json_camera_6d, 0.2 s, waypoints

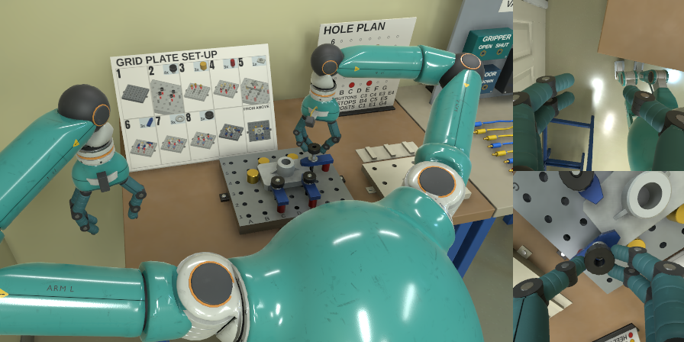R 148 -63 1119, -2 76 65, -92 -27 28, 22, tips 0 -21 145, 12 21 147, -12 16 146. L -264 85 810, -4 76 65, 92 -24 33, 54, tips 0 36 145, 12 -34 146, -12 -35 146. Base. Camera 787, 3 -76 -65
{"right": {"position": [0.148, -0.063, 1.119], "rotation": [-0.390, 0.589, -0.707, -0.920, -0.270, 0.282], "gripper": 0.022, "thumb": [0.000, -0.021, 0.145], "index": [0.012, 0.021, 0.147], "middle": [-0.012, 0.016, 0.146]}, "left": {"position": [-0.264, 0.085, 0.810], "rotation": [-0.400, -0.609, 0.685, 0.916, -0.236, 0.325], "gripper": 0.054, "thumb": [0.000, 0.036, 0.145], "index": [0.012, -0.034, 0.146], "middle": [-0.012, -0.035, 0.146]}, "base": [0.000, 0.000, 0.000]}

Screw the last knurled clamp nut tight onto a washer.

{"right": {"position": [0.148, -0.064, 1.121], "rotation": [-0.391, 0.589, -0.707, -0.920, -0.271, 0.283], "gripper": 0.008, "thumb": [0.000, -0.001, 0.136], "index": [0.012, 0.003, 0.140], "middle": [-0.012, 0.003, 0.140]}, "left": {"position": [-0.264, 0.085, 0.810], "rotation": [-0.400, -0.609, 0.685, 0.916, -0.236, 0.325], "gripper": 0.054, "thumb": [0.000, 0.037, 0.145], "index": [0.012, -0.034, 0.146], "middle": [-0.012, -0.036, 0.146]}, "base": [0.000, 0.000, 0.000]}
